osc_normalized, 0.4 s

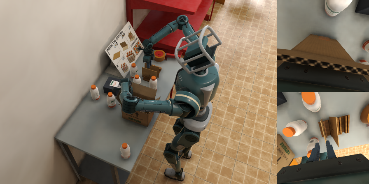R 427 -216 1045, -8 -1 -100, -3 -100 1, 22. L 453 133 984, -7 0 -100, -1 -100 1, 2. Base. Camera -48 1089 2432, 25 -58 -78, -92 -39 -1

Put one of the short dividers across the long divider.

[0.024, -0.054, -0.155, 0.000, 0.000, 0.000, 0.60, 0.000, 0.000, 0.000, 0.000, 0.000, 0.000, 1.00, 0.000, 0.000, 0.000]
